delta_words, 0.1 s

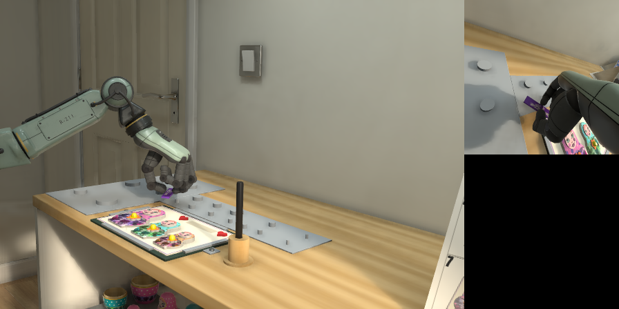R -139 311 1166, -3 100 0, 100 3 -9, 4, tips 23 38 128, 24 70 131, 8 52 83, -13 50 73. Camera 1140, 0 18 98, 100 -3 0

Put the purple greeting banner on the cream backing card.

R right 12 up 1 near 24 ccw 6 close 4t500503499i500498499m500500500r500500500
